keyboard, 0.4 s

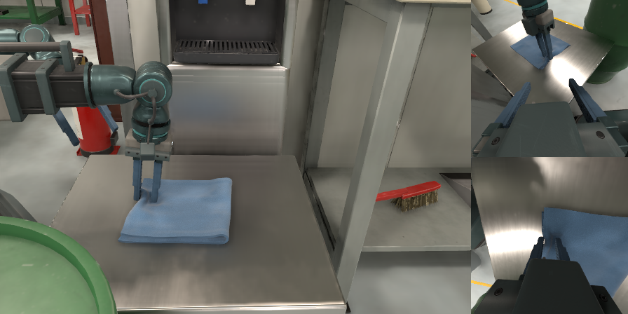R -168 460 602, -15 99 0, 99 15 4, 23. L -294 378 711, 57 64 -51, -67 0 -74, 80. Camera 909, 2 52 85, 100 -3 0

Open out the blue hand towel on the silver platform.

R> w1 z23
